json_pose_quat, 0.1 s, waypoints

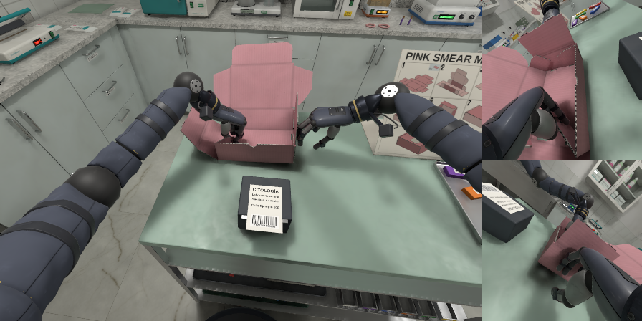R 587 -201 932, 4 27 -96, 17 95 27, 33, tips 15 22 124, 23 71 126, 5 70 126, -10 40 66, -22 39 59. L 611 18 904, -13 -4 -99, -33 95 0, 0, tips 4 -41 121, 19 -37 119, 6 -45 63, -10 -43 55, -22 -42 51. Base. Head 0 49. Camera 126 0 1380, 66 0 -75, 0 -100 0
{"right": {"position": [0.587, -0.201, 0.932], "rotation": [0.010, 0.088, 0.987, 0.137], "gripper": 0.033, "thumb": [0.015, 0.022, 0.124], "index": [0.023, 0.071, 0.126], "middle": [0.005, 0.070, 0.126], "ring": [-0.010, 0.040, 0.066], "little": [-0.022, 0.039, 0.059]}, "left": {"position": [0.611, 0.018, 0.904], "rotation": [0.070, 0.165, -0.984, 0.010], "gripper": 0.000, "thumb": [0.004, -0.041, 0.121], "index": [0.019, -0.037, 0.119], "middle": [0.006, -0.045, 0.063], "ring": [-0.010, -0.043, 0.055], "little": [-0.022, -0.042, 0.051]}, "base": [0.000, 0.000, 0.000], "head": [0.002, 0.854]}

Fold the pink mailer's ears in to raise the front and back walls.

{"right": {"position": [0.587, -0.195, 0.914], "rotation": [0.001, 0.084, 0.996, 0.026], "gripper": 0.040, "thumb": [0.015, 0.022, 0.125], "index": [0.024, 0.072, 0.125], "middle": [0.007, 0.082, 0.126], "ring": [-0.010, 0.040, 0.067]}, "left": {"position": [0.612, 0.016, 0.896], "rotation": [0.074, 0.166, -0.983, -0.001], "thumb": [0.017, -0.063, 0.113], "index": [0.021, -0.030, 0.114], "ring": [-0.010, -0.042, 0.057], "little": [-0.021, -0.041, 0.051]}, "base": [0.000, 0.000, -0.001], "head": [0.003, 0.852]}
